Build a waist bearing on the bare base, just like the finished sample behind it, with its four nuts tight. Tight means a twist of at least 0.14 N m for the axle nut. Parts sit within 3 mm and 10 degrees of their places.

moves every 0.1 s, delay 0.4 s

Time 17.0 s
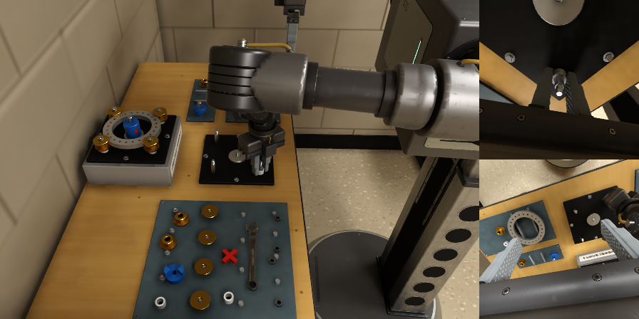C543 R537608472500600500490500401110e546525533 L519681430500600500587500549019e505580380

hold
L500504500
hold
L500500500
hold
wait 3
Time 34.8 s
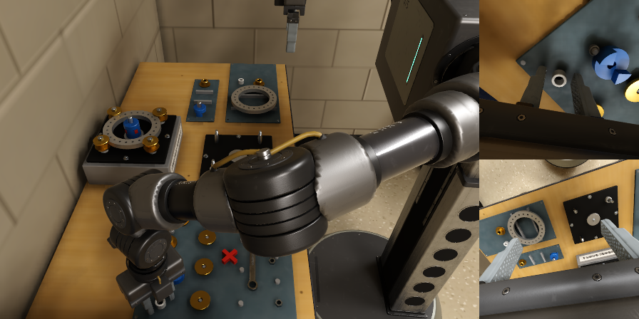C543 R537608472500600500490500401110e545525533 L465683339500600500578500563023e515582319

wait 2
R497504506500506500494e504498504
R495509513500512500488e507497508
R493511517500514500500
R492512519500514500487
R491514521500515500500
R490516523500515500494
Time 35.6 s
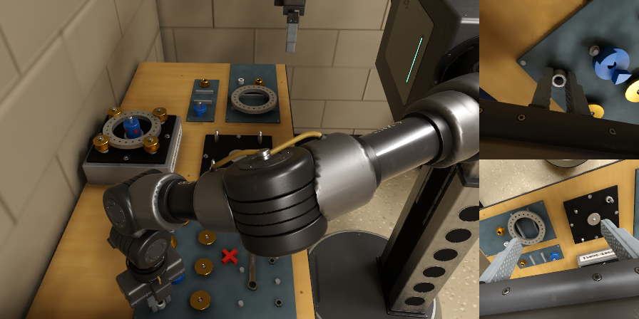C543 R536609473500600500484500401110e547524534 L465683339500600500578500563019e515582319

R489519526500514500500
R487521529500514500494e504516521
R486522533500515501500e509509519
R486523535500515501494
R486524536500514500500
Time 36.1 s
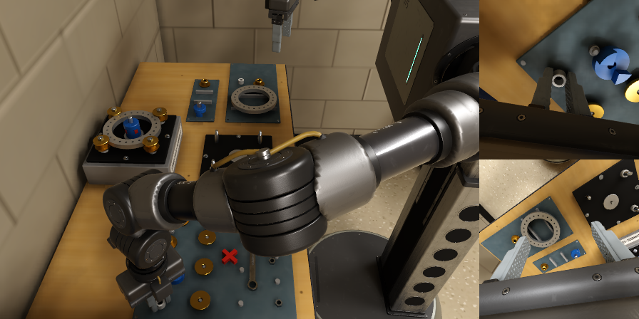C543 R532617484500600500459500409085e547531543 L465683339500600500578500563019e515581319

R485526539501514500493e507523523
R483527539501514500500
R483528539500515501494
R484526537500515501500
R484525536500515501494
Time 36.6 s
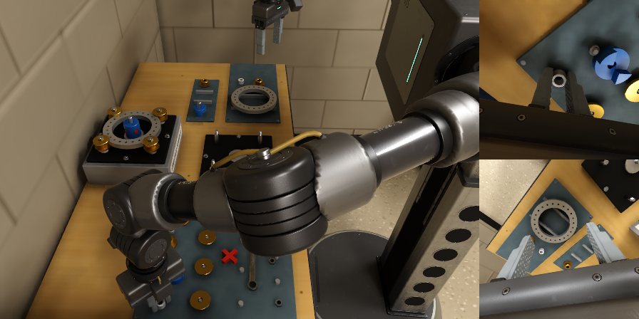C543 R525629502501600499437500422067e551540555 L465683339500600500578500563019e515582319

R485523534501514500500e505516511
R487521531501514500494
R489519526500514501500
R490517524500515501494
R491515522500515500500
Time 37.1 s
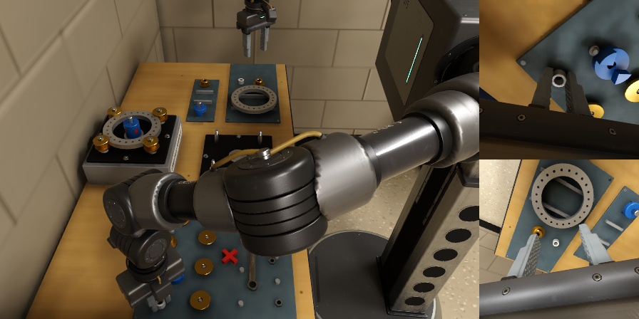C543 R516643522500600499419500442054e555552564 L465683339500600500578500563019e515582319

R492513520500514500493
R493512517501514500500
R494510514501513501500
R496506508500509501500
R499502503
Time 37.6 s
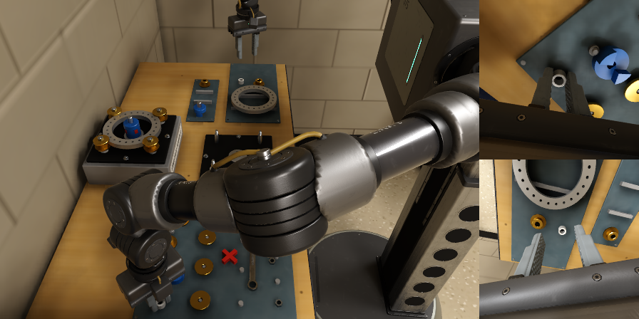C543 R511652535501600499407500465036e557559567 L465683339500600500578500563019e515582319

hold
hold
hold
R500505502
R499512504
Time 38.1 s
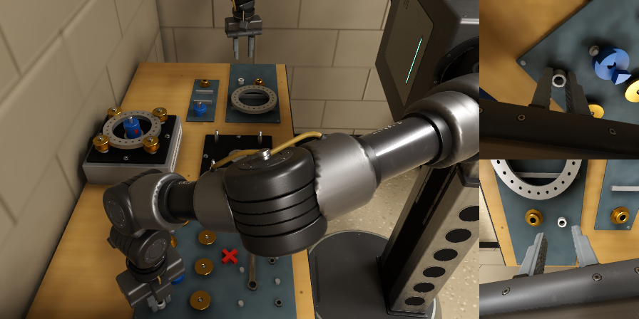C543 R509656540500600500402500479035e557561568 L465683339500600500578500563019e515582319

R499517506
R498520507
R498524509e495511499
R498527509
R498529508
R499531506
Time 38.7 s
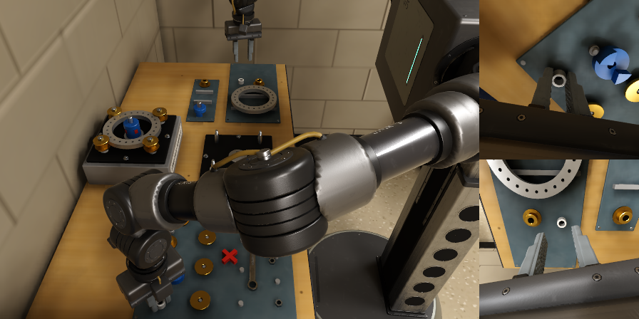C543 R509661541500600500402500479035e556565569 L465683339500600500578500563019e515582319

R498527503500500500500
R499524501
R500518500
R501514500
R500508500
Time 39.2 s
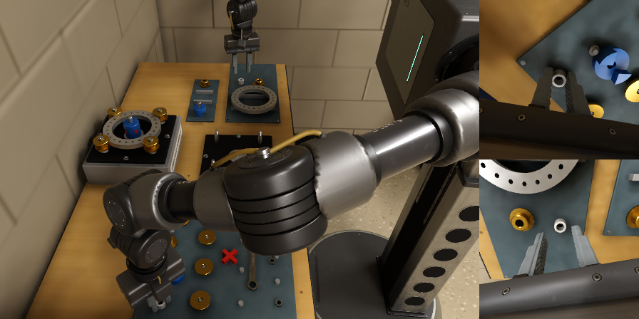C543 R508675545500600500402500479035e553573568 L465683339500600500578500563019e514581319

hold
hold
R500499500500500500465
hold
hold
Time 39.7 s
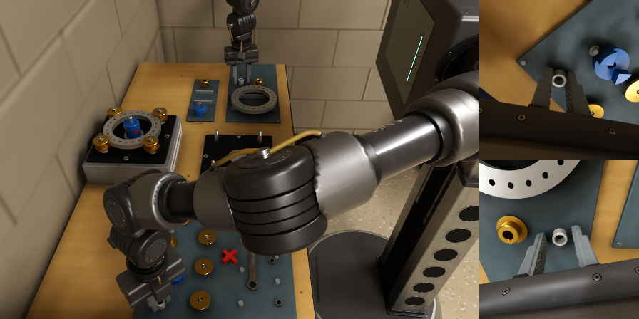C543 R508683546500600500402500479035e552577567 L465683339500600500578500563019e514581319

hold
hold
hold
hold
hold
R500493500
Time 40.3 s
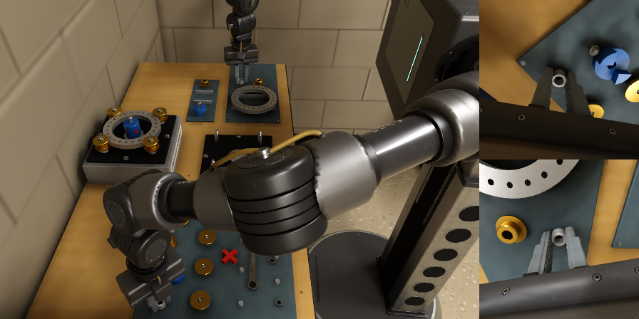C543 R507683546500600500402500479018e552576567 L465683339500600500578500563019e514581319

R500485500
R500479499
R501478498
R501478495
R502479489
R504485480
R505492471
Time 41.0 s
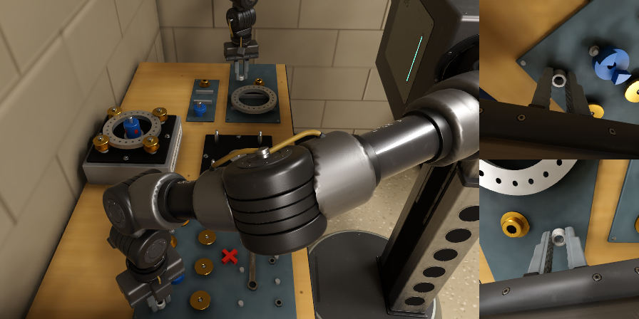C543 R507676545500600500402500479018e553572568 L465683339500600500578500563019e514581319

R506497465
R506498462
R507499459
R508499457
R508499454
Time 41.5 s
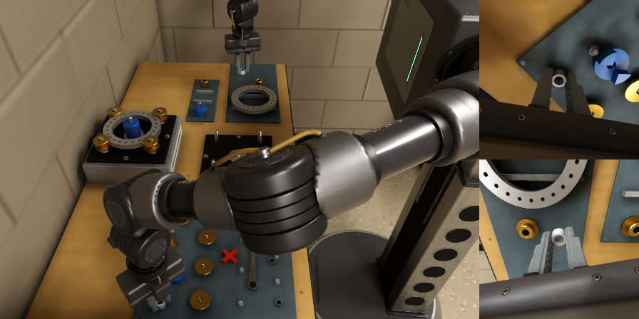C543 R509669536500600500402500479018e551569566 L465683339500600500578500563019e514581319

R507498453
R508498452e477497471
R508497453
R508497454
R507497456
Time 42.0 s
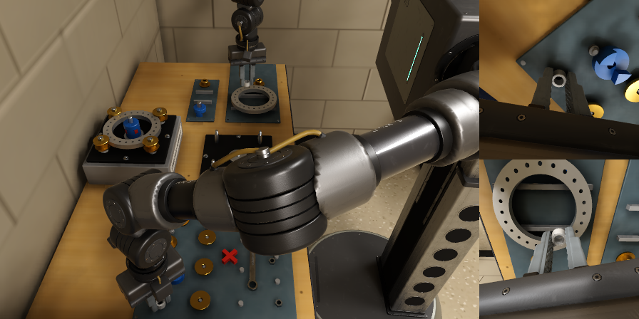C543 R512668514500600500402500479018e541569556 L465683339500600500578500563019e514581319

R508499458
R508499461
R507498463
R506498466
R506498470
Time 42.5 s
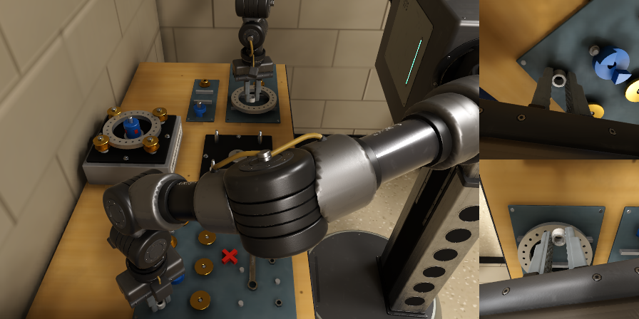C543 R516667490500600500402500479018e530568539 L465683339500600500578500563019e515582319

R505499473e491497474
R504500476
R503501478
R503503480
R502505483
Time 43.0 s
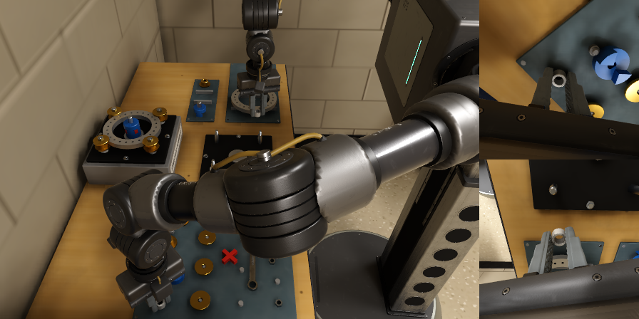C543 R519666472500600500402500479018e523568524 L465683339500600500578500563019e515582319

R501504490
hold
R500500500
hold
hold
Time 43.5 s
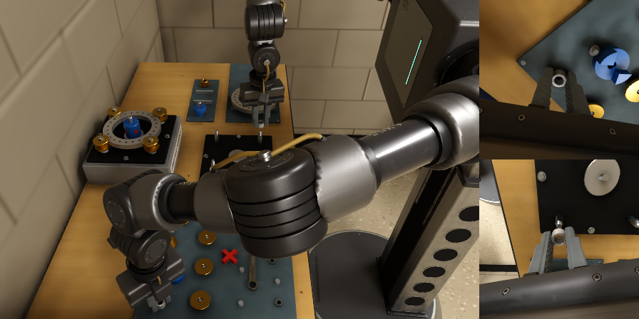C543 R520668462501600500402500479018e520570515 L465683339500600500578500563019e515582319

R500501500
R500503500
R500504501
R500504501
R500504501
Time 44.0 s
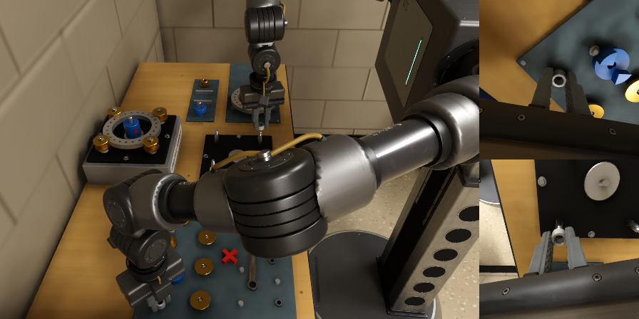C543 R520668461500600500402500479018e520570515 L465683339500600500578500563019e515582319

R500505501
R500506500
R500506500
R500506500
R500506500
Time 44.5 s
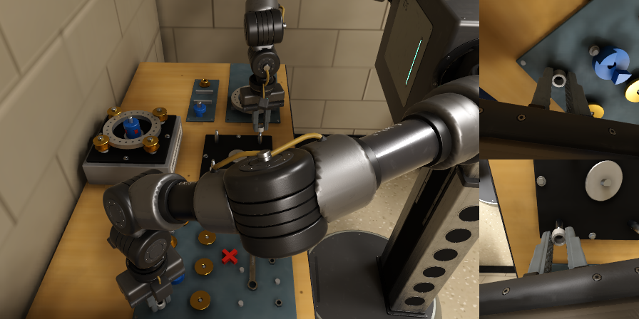C543 R520670462501600500402500479018e520572515 L465683339500600500578500563019e515582319

R500506500
R501506500
R501506500
R500506500
R500506501
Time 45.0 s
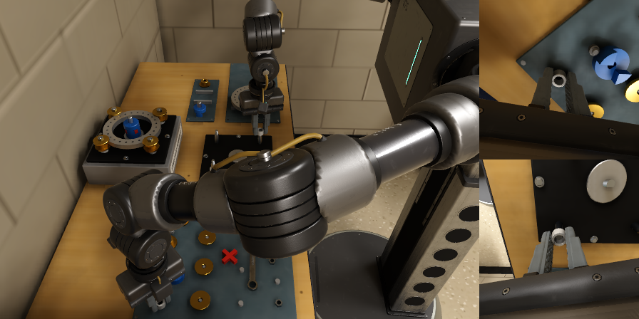C543 R520674461500600500402500479018e519575515 L465683339500600500578500563019e515582319

R500506501
R500505500
R500506500
R500506500
R501506500
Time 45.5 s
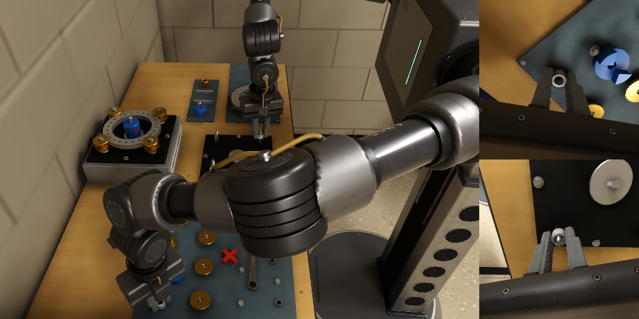C543 R520677462500600500402500479018e519577515 L465683339500600500578500563019e515582319

R501506500
R500506501
R500505501
R500505501
R500505500
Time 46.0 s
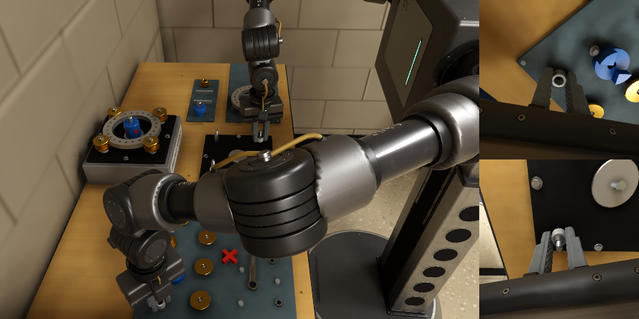C543 R520680461500600500402500479018e519580514 L465683339500600500578500563019e515582319

R500504500
R500504500
hold
R500500500
hold
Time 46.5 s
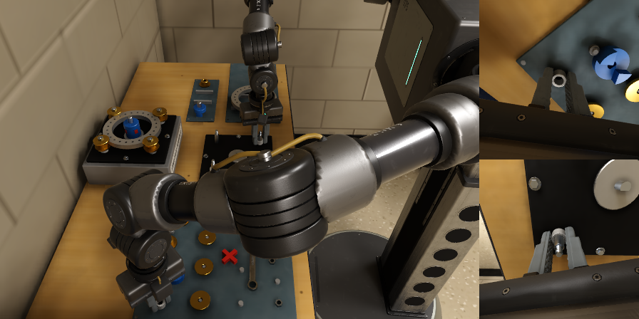C543 R520682462500600500402500479018e519581514 L465683339500600500578500563019e515582319

hold
hold
hold
hold
R500500500500500500522
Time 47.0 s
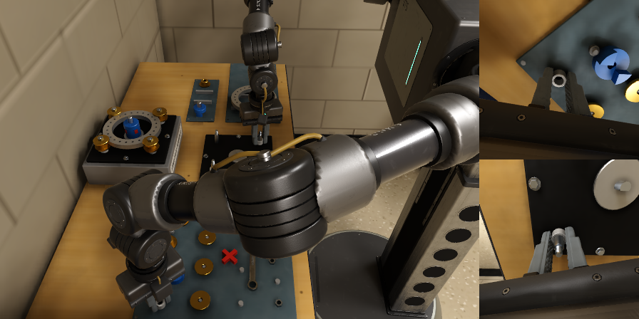C543 R520682462500600500402500479018e519581514 L465683339500600500578500563019e515582319

hold
hold
R501500500
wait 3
R500492500
R500484501
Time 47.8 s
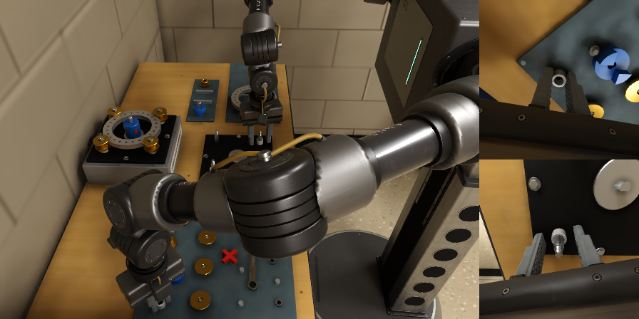C543 R520682461500600500402500479040e519582514 L465683339500600500578500563019e515582319

R500479500
R500479500
R500478503
R499477508
R500482517
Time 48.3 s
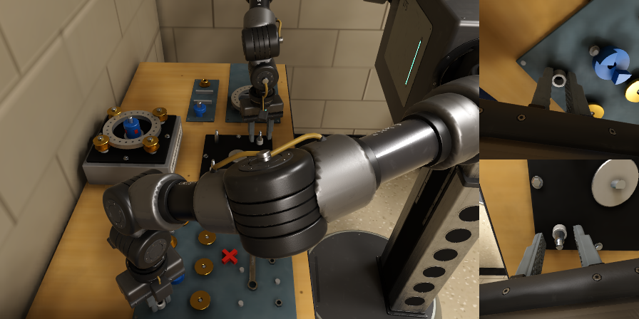C543 R520677462500600500402500479040e519577515 L465683339500600500578500563019e515582319

R501489526
R502496533
R502499537
R501502541
R501502543e519498539
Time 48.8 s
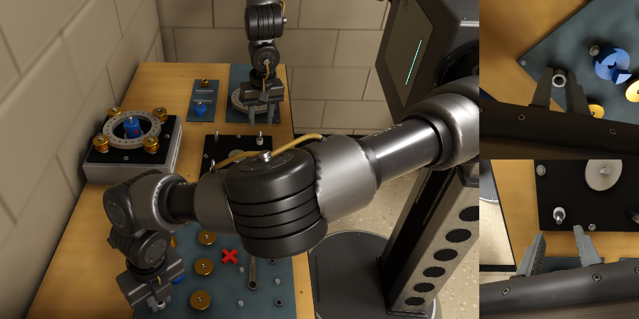C543 R521667468500600500402500479040e522570522 L465683339500600500578500563019e515582319

R501502545
R502502547
R502502548
R501502549
R501501548e530498535
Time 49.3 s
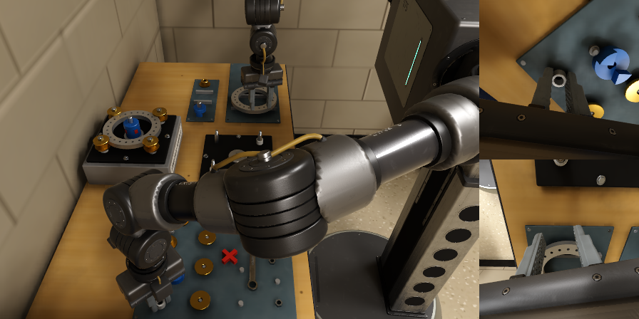C543 R521668489500600500402500479040e531569542 L465683339500600500578500563019e515582319

R502501548
R502501545
R502502544
R501502542
R500502540501500501500
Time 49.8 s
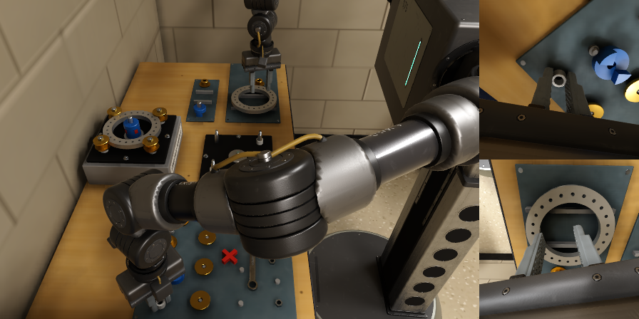C543 R522668514500600499402500479040e547570561 L465683339500600500578500563019e515582319

R500503536
R501505531e518501512
R501510525500500500500
R501516517e507511506
R500520509e503518503
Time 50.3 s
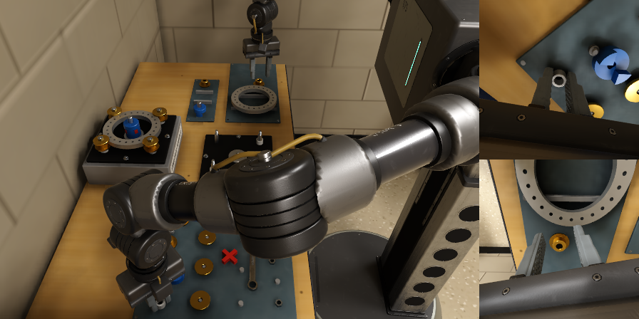C543 R523670535500600500402500479040e561572573 L465683339500600500578500563019e515582319

R499521504
R500521501
R500517499
R501511499
hold
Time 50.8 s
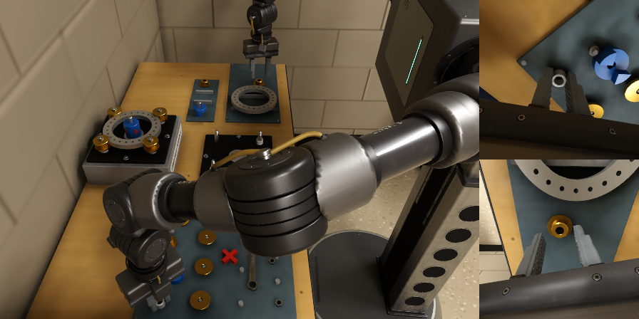C543 R524678544500600500402500479040e565578576 L465683339500600500578500563019e515582319

R500500500
hold
R500500500500500500460
hold
hold
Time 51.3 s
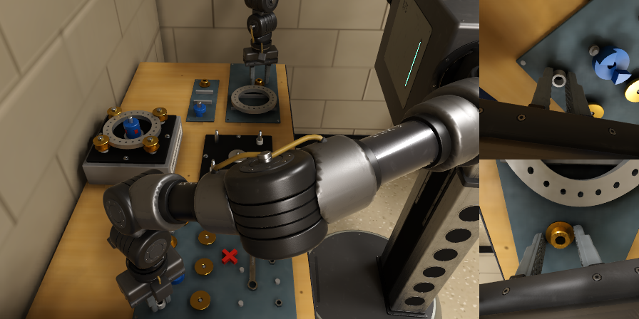C543 R524683543500600500402500479040e564580575 L465683339500600500578500563019e515582319

hold
hold
hold
hold
hold
R500492500
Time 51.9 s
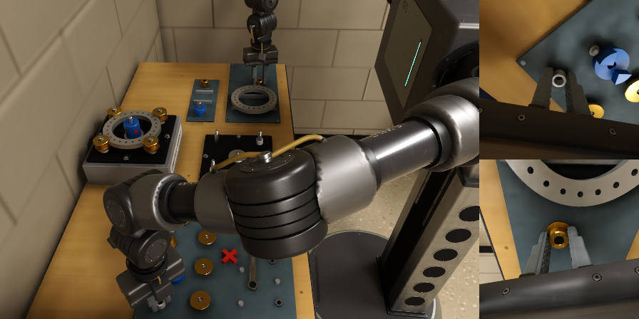C543 R524683543500600500402500479024e564580575 L465683339500600500578500563019e515582319

R500483500
R500478500
R500477499
R500476494
R499477487
R499485476
R499492468
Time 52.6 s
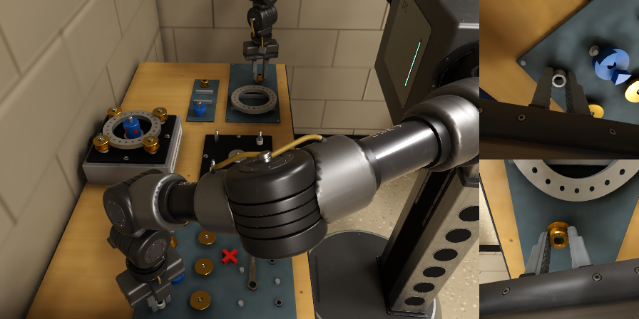C543 R524675543500600500402499479024e566576576 L465683339500600500578500563019e515582319

R500496461
R500498457
R500498454e468496475
R500498452
R499497450
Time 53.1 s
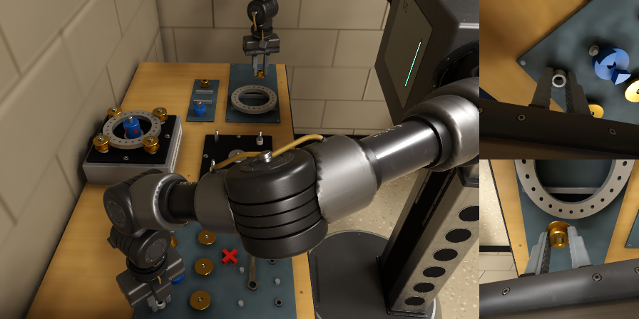C543 R523668530500600500402500479024e559573572 L465683339500600500578500563019e515582319

R499498450
R499498451
R499498452e470497460
R499498453
R498498455
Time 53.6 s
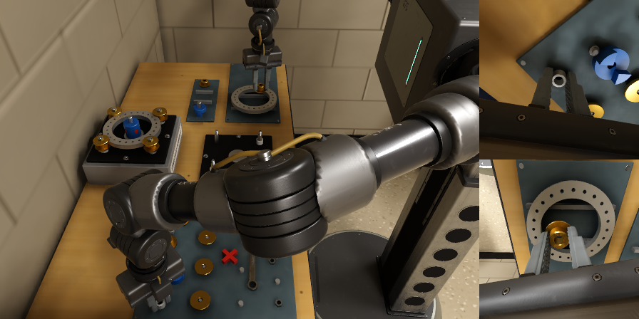C543 R522667505500600500402500479024e541572556 L465683339500600500578500563019e515582319

R499498459
R499498462
R500498466
R500498469
R499499473
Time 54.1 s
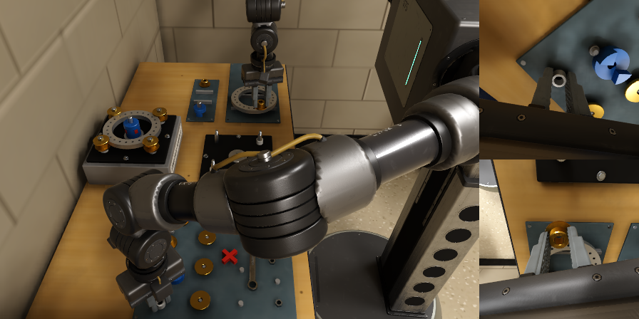C543 R521666482500600500402500479024e527571536 L465683339500600500578500563019e515582319

R499500476
R499503480e494500479
R500505483
R500504489
hold
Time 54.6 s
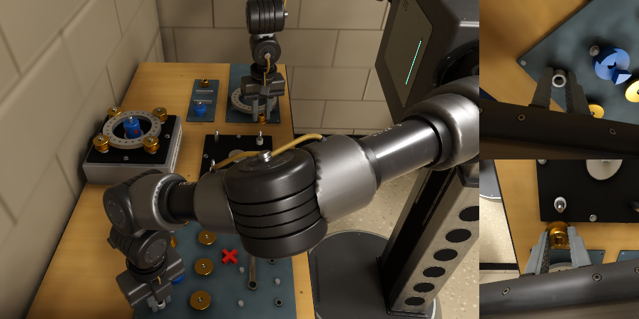C543 R521666466500600500402500479024e521572521 L465683339500600500578500563019e515582319

hold
hold
hold
hold
R500501501
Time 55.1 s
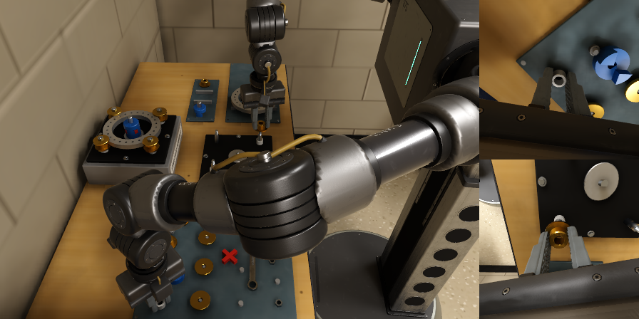C543 R520667461500600500402500479024e520572516 L465683339500600500578500563019e515582319

R500503501
R500504501
R500504501
R500505501
R500505500
R500505500
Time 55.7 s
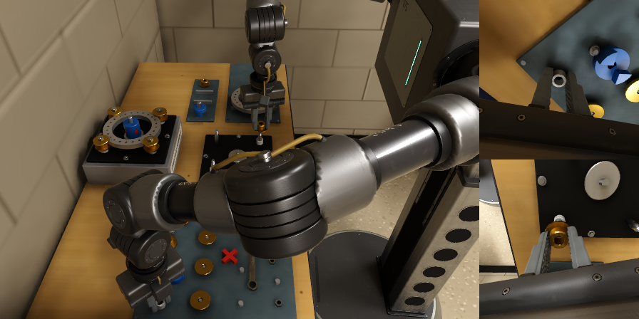C543 R520668462500600500402500479024e520573516 L465683339500600500578500563019e515582319

R500506500
R500506501
R500506501
R500505500
R500505500
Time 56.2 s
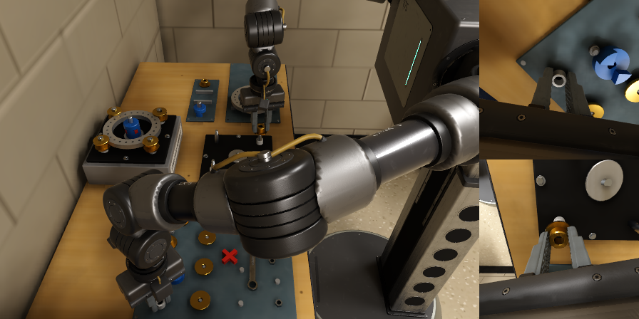C543 R520671462500600500402500479024e520576516 L465683339500600500578500563019e515582319

R500505500
R500506500
R500507501
R500506501
R500505501
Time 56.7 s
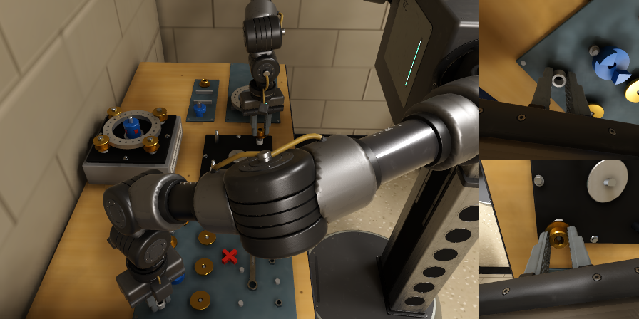C543 R520674462500600500402500479024e519578516 L465683339500600500578500563019e515582319

R500504501
R500504501
R500504501
R500504501
hold
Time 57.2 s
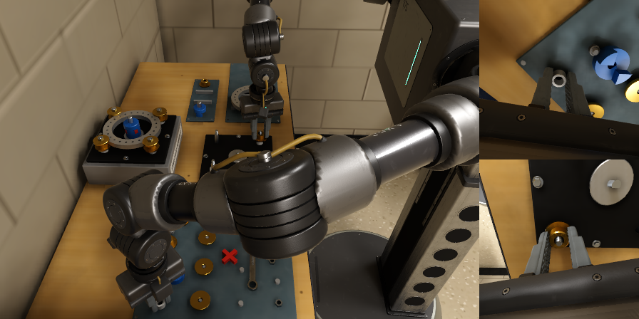C543 R520677462500600500402500479024e519580516 L465683339500600500578500563019e515582319

hold
hold
R500500500
hold
hold
hold
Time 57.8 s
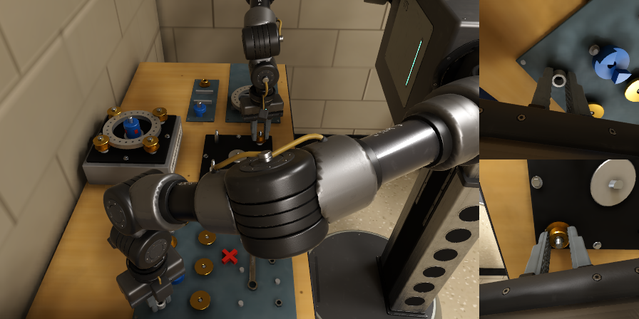C543 R520678462500600500402500479024e519581516 L465683339500600500578500563019e515582319

R500500500500500500515
hold
hold
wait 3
R500493501
R500486501
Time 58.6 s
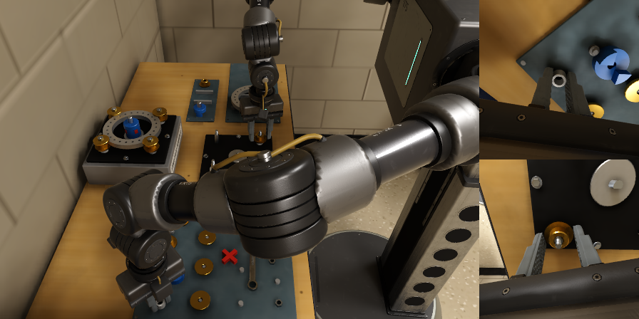C543 R520678462500600500402500479039e519581515 L465683339500600500578500563019e515582319

R500481501
R499480502
R496481508
R492484515
R489490521
R486496525500501500500
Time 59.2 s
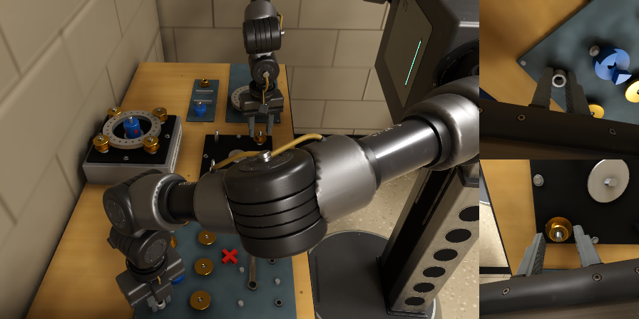C543 R520672462500600500402500479039e520576517 L465683339500600500578500563019e515582319

R484500529500502500500
R483501531500503500500
R481501534500503500500
R479501537500504500500
R478501539500504500500
